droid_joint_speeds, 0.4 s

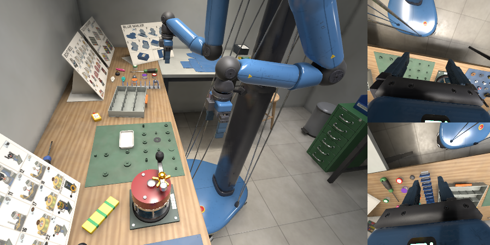R joints 55 -12 123 0 -111 -55, 236 -438 199, 0 0 -100, 0 100 0, 45. L joints -10 -47 141 0 -94 10, 160 200 192, 0 0 -100, 0 100 0, 94. Torso joints 845. Base. Camera 445 730 645, -24 -76 -61, -97 23 9

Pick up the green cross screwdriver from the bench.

[-0.01, 0.00, 0.00, 0.00, 0.00, 0.01, 0.52, 0.01, 0.00, 0.00, 0.00, -0.01, -0.01, 0.00, 0.000, 0.044, -0.152, -0.038]
